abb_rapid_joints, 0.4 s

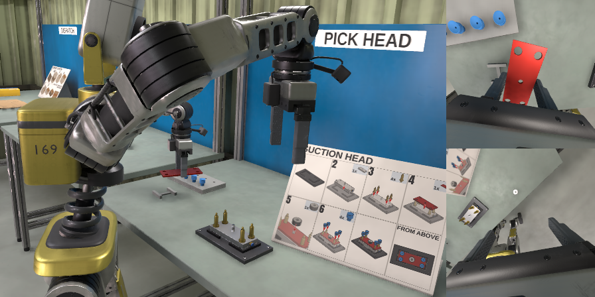R joints 147 55 -123 104 -57 99 -138, 381 -280 377, 0 0 -100, 0 -100 0, 110. L joints 84 101 -99 135 -100 79 -136, 254 378 110, 0 0 -100, 17 -99 -1, 56. Torso joints 475. Base. Camera 133 -929 563, 19 94 -27, 98 -19 3
T_ROB_R: MoveAbsJ [147.0,55.1,-122.7,103.6,-57.3,99.4,-137.9], vmax, fine, tool0;
T_ROB_R: g_MoveTo 110.0;
T_ROB_L: MoveAbsJ [84.0,101.4,-99.2,134.6,-100.0,78.7,-136.4], vmax, fine, tool0;
T_ROB_L: g_MoveTo 55.7;
Set_torso [475.2];
Set_base [0.0,0.0,0.0];

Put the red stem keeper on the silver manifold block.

T_ROB_R: MoveAbsJ [146.8,55.4,-122.9,104.1,-57.6,99.0,-137.8], vmax, fine, tool0;
T_ROB_L: MoveAbsJ [86.5,81.0,-100.9,130.0,-100.1,79.6,-138.1], vmax, fine, tool0;
T_ROB_L: g_MoveTo 45.6;
Set_torso [478.3];
Set_base [-0.2,0.0,0.0];
